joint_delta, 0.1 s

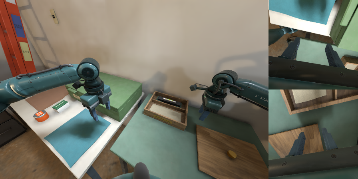R joints 77 63 -73 103 -95 97 -27, 452 -327 110, 1 0 -100, 91 -42 1, 44. L joints 90 47 -78 117 96 -100 -45, 390 170 163, 0 0 -100, 90 -43 0, 65. Torso joints 256. Base. Camera 118 5 482, 82 5 -56, 6 -100 0

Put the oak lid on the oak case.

R476604510593521486488500 B500500500
